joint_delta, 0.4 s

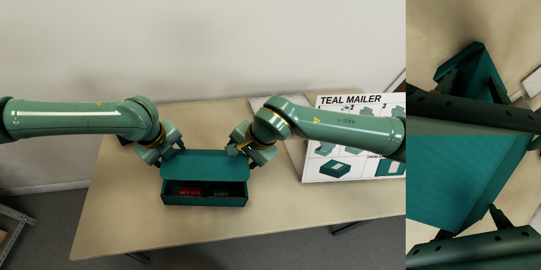R joints 74 39 -85 115 -143 89 95, 440 -106 143, 18 20 -96, 68 68 27, 70. L joints 85 37 -99 113 88 -77 146, 444 93 144, 19 -21 -96, 65 -70 29, 70. Torso joints 357. Base. Head 0 50. Camera 136 0 609, 64 0 -77, 0 -100 0

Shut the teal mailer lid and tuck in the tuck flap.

R484509495502485484504499 L483508496499478512492499 B500500500
